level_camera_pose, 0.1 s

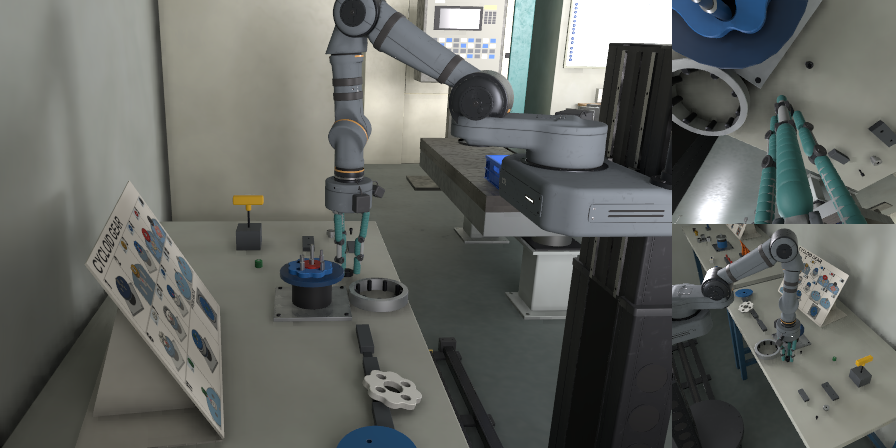R 32 502 1285, 0 100 0, -100 0 10, 29. Base. Camera 532, 0 30 95, 100 -2 0
R508625571500600500400500510029 B500500500

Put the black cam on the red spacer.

R508618571500600500403500524024
